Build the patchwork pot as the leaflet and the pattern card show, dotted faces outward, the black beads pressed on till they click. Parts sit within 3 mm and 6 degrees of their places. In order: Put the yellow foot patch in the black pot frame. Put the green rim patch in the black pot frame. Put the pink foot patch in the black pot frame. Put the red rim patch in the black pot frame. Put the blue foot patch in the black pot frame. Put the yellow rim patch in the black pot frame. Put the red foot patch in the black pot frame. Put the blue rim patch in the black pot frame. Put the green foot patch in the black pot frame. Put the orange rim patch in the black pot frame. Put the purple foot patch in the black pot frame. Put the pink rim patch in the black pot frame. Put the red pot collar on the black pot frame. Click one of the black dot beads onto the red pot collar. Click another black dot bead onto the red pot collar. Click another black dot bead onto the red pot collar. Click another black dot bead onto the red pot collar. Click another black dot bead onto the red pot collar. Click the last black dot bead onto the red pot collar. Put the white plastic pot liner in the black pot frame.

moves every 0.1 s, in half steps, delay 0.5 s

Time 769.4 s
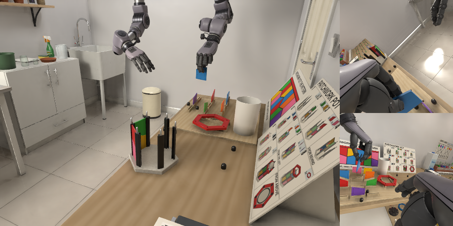C523 R472563535546589499544476414096t515488623i526605624m505606625r484606622l460602603e454506629 L541559519500600501557500582000t514460624i521446625m505446625r488458556l472460551e581497613

L498496480500472498500
L497498484498480498500
L497496488498484500500
hold
L500500498500498498500
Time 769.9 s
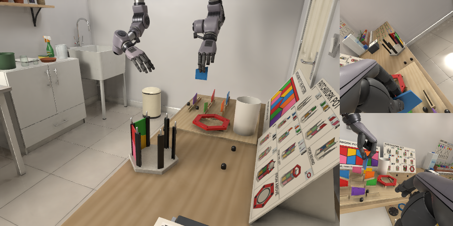C523 R472563536546589499544476414096t515488623i526605624m505606625r484606622l460602603e454506629 L541557513500600500527500596000t514460624i521446625m505446625r488458556l472460551e569500614

hold
hold
B501500500
B504500500
L500500500 B511500500
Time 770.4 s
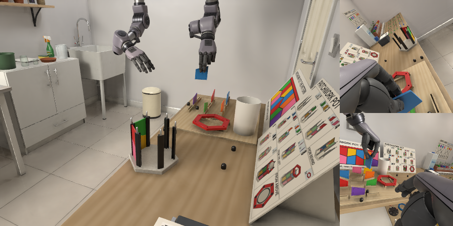C523 R472563535546589499544476414096t515488623i526605624m505606625r484606622l460602603e454506629 L540556510501600500513500599000t514460624i521446625m505446625r488458556l472460551e562502612

B519500500
B527500500
B535500500
B542500501
B548500501
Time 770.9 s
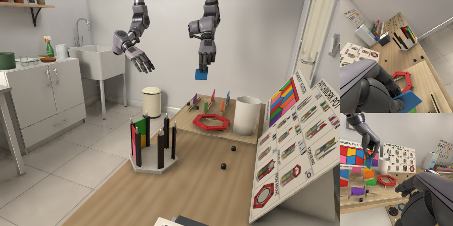C523 R471563534547589499544476414096t515488623i526605624m505606625r484606622l460602603e453506627 L540557508501600500513500599000t514460624i521446625m505446625r488458556l472460551e561502610

B553500500
B559500500
B562499501
B565499501
B567500501
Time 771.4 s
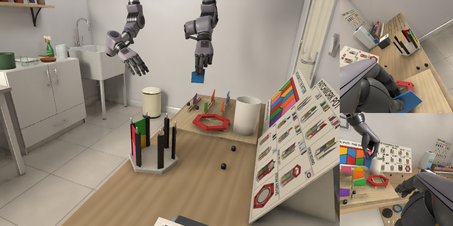C523 R464563515546589499544476414096t515488623i526605624m505606625r484606622l460602603e446506609 L532557489501600500513500599000t514460624i521446625m505446625r488458556l472460551e554502592

B569500500
B571500500
B571500501
B571500501
B567500501
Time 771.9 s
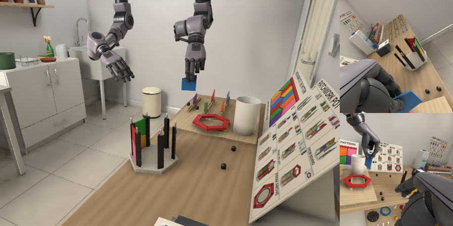C523 R451563483546589499545476414096t515488623i526605624m505606625r484606622l460602603e432506577 L519557457501600500512500599000t514460624i521446625m505446625r488458556l472460551e541502560

B564500500
B561500500
B558499501
B551499501
B545500500
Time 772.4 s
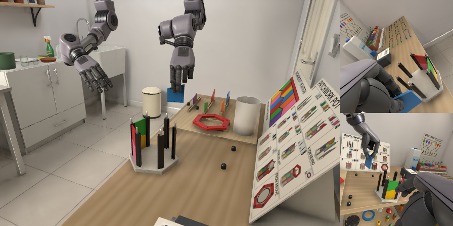C523 R437563447546589499545476414096t515488623i526605624m505606625r484606622l460602603e418506541 L505556421501600500512500599000t514460624i521446625m505446625r488458556l472460551e527502525

B539500500
B532500500
B525500500
B517500500
B509500501
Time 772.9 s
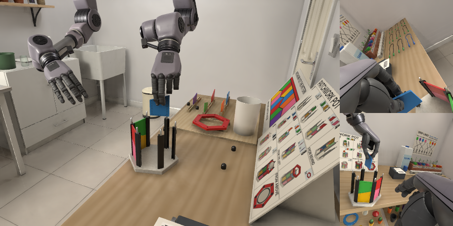C523 R427563421546589499545476414096t515488623i526605624m505606625r484606622l460602603e408506517 L495557396501600500512500599000t514460624i521446625m505446625r488458556l472460551e517502501

hold
hold
hold
hold
hold
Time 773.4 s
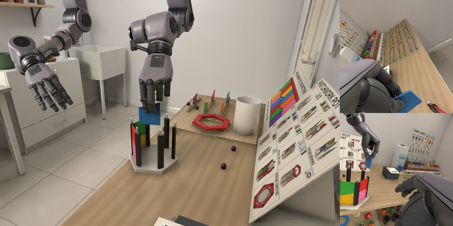C523 R421563408546589499545476414096t515488623i526605624m505606625r484606622l460602603e402506501 L490557382501600500512500599000t514460624i521446625m505446625r488458556l472460551e511502485

L498502502
L496504504496502496500
L494504504494504495500
L494504504494504495500
L495506506494502495500
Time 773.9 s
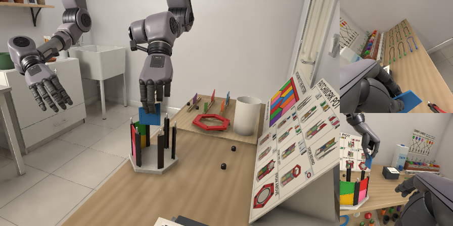C523 R422563408546589499545476414096t515488623i526605624m505606625r484606622l460602603e402506501 L490557383501600500512500599000t514460624i521446625m505446625r488458556l472460551e511502485

L495506506494502495500
L496508504494502495500
L500510502
L500510502
L500510500
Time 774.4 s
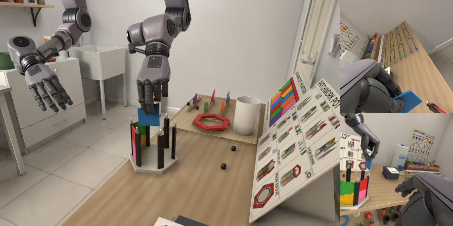C523 R422563408546589499545476414096t515488623i526605624m505606625r484606622l460602603e402506501 L489557383504600495514504599000t514460624i521446625m505446625r488458556l472460551e508502488

L500510500
L500512500
L500512500
L500510498
L500508498
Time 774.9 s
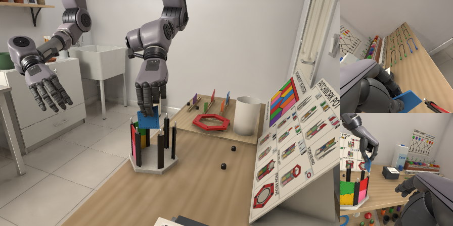C523 R422563408546589499545476414096t515488623i526605624m505606625r484606622l460602603e402506501 L489560384507599492515507599000t514460624i521446625m505446625r488458556l472460551e506501490

hold
hold
hold
hold
hold
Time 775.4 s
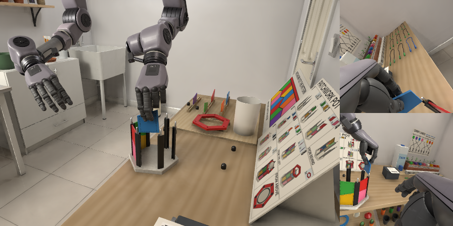C523 R422563408546589499545476414096t515488623i526605624m505606625r484606622l460602603e402506501 L489563384507599492515507599000t514460624i521446625m505446625r488458556l472460551e506502489

L500500502
hold
L500500502
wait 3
L500502500
L500504500
L500506500500502502500
hold
L500504500
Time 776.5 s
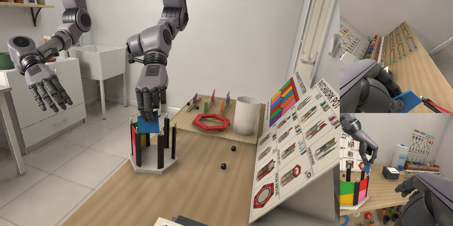C523 R422563408546589499545476414096t515488623i526605624m505606625r484606622l460602603e402506501 L489563384507599492515507599000t514460624i521446625m505446625r488458556l472460551e506501490

L500504500
L498504500
L498504500
L498504502502500502500
L502504502502500504500
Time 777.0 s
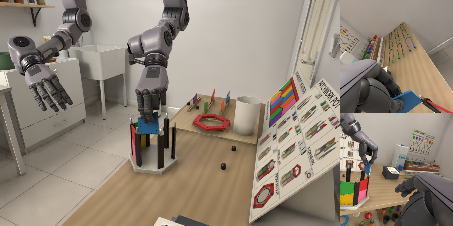C523 R422563408546589499545476414096t515488623i526605624m505606625r484606622l460602603e402506501 L489564384506599492516507598000t514460624i521446625m505446625r488458556l472460551e506501489

L504504500500500504500
L502504500500500504500
L502504500500500504500
L502504500500500504500
L502504500500500504500
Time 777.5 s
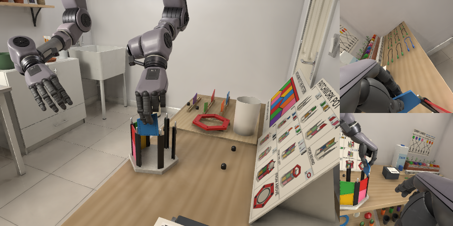C523 R422563408546589499545476414096t515488623i526605624m505606625r484606622l460602603e402506501 L488566385506600493516506598000t514460624i521446625m505446625r488458556l472460551e506502489

L502506500
L502506500500500502500
L500506500
L502506500500500502500
L502506500
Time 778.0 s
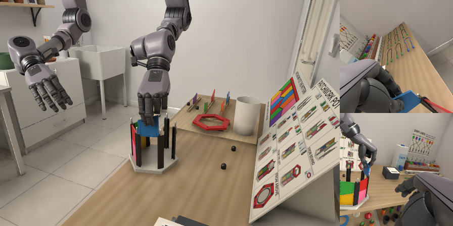C523 R422563408547589499545476414096t515488623i526605624m505606625r484606622l460602603e402506501 L489567385502600493516507599000t514460624i521446625m505446625r488458556l472460551e509501489

L502508500500500502500
L500510500
L500510500
L498510500
L498512500
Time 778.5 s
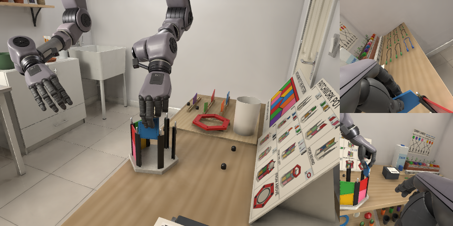C523 R422563408546589499545476414096t515488623i526605624m505606625r484606622l460602603e402506501 L489569385500600493516507599000t514460624i521446625m505446625r488458556l472460551e510501488

L500512500
L500512500
L500510500
L498512500
L498512500
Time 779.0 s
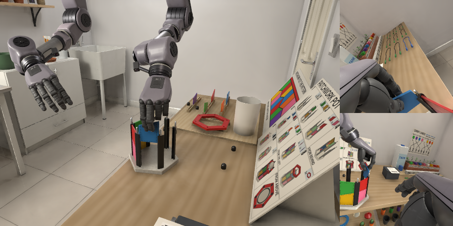C523 R422563408546589499545476414096t515488623i526605624m505606625r484606622l460602603e402506501 L489571385499600493516507599000t514460624i521446625m505446625r488458556l472460551e510502487

L500510500
L500512500
L500512500
L500510500
L500510500
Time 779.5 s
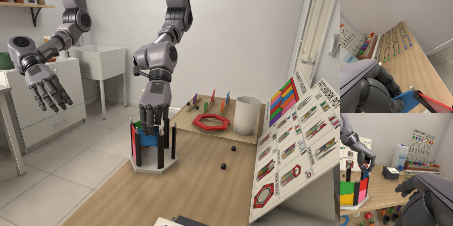C523 R422563408546589499545476414096t515488623i526605624m505606625r484606622l460602603e402506501 L489575385499600493516507599000t514460624i521446625m505446625r488458556l472460551e510502486

L500512500
L500512500
L500510500
L500506500t503484494r500499499
hold
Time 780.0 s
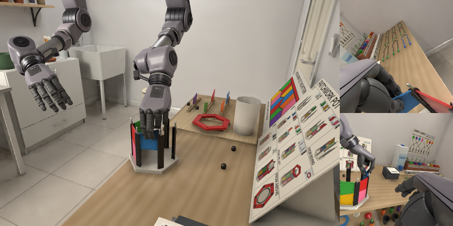C523 R422563408546589499545476414096t515488623i526605624m505606625r484606622l460602603e402506501 L489577385499600493516507599000t514460624i521446625m505446625r488458556l472460551e509502486

hold
Lt502487496i499507498m500507497
Lt501495499i500503499m500503499
Lt500501500i500500499m500499500
Li500499500
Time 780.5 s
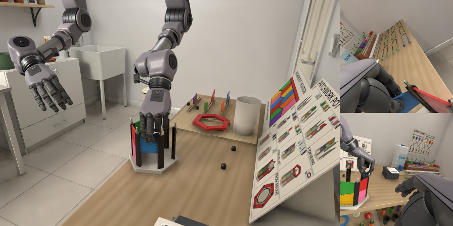C523 R422563408546589499545476414096t515488623i526605624m505606625r484606622l460602603e402506501 L489580384499600493516507599000t515460624i521446625m505446625r488457556l472460551e509503485

Li500499500m500499500
Lt500500499i500499500m500499500
Lt500502500i500498500m500497500
Lt500507500i501494500m500494500r500501503l500501502
Lt500508500i501493500m500494500r500501505l500501504
Lt500505500m500495500r500501505l500501504
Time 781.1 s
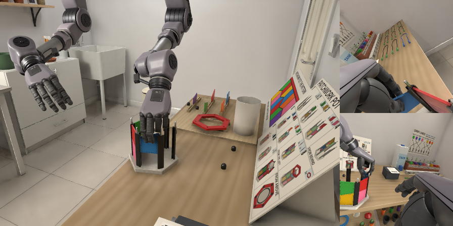C523 R422563408546589499545476414096t515488623i526605624m505606625r484606622l460602603e402506501 L489580385499600493516507599003t515462625i521444625m505445625r488457555l472460551e509503485

Li500498500r500501505l500501505
Lr500501505l500501504
Lr500501504l500501503
Lr500501503
hold
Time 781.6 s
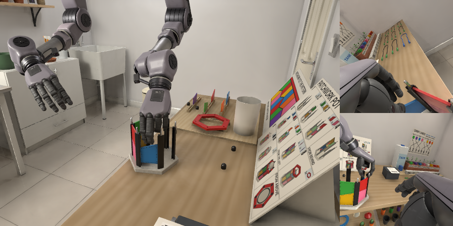C523 R422563408546589499545476414096t515488623i526605624m505606625r484606622l460602603e402506501 L489580385499600493516507599013t515467624i522439625m505439625r488458558l472461553e509503485

Ll500500501
hold
hold
L500492500
L500482500
